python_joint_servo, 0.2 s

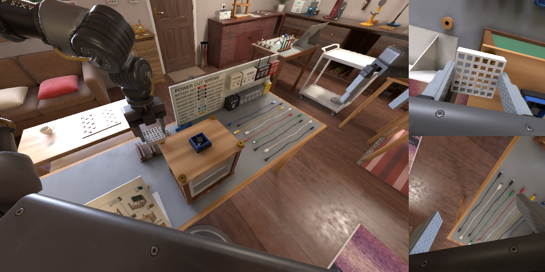R joints 142 33 -132 89 -84 42 132, 520 -360 1232, 0 0 -100, 0 100 0, 110. L joints 129 38 -115 132 -70 26 46, 393 255 1092, -7 1 -100, 71 -70 -6, 62. Torso joints 762. Base. Head 12 50. Camera 125 16 1453, 63 13 -77, 21 -98 0
right.servo_j([2.484, 0.576, -2.304, 1.552, -1.470, 0.728, 2.301])
right.gripper.move(0.110)
left.servo_j([2.247, 0.667, -2.011, 2.305, -1.230, 0.458, 0.807])
left.gripper.move(0.062)
torso.move(0.762)
base.move(0.000, 0.000, 0.000)
head.move(0.207, 0.874)

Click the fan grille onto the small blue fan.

right.servo_j([2.485, 0.576, -2.304, 1.552, -1.470, 0.729, 2.300])
left.servo_j([2.216, 0.510, -1.955, 2.231, -1.175, 0.492, 0.922])
left.gripper.move(0.051)
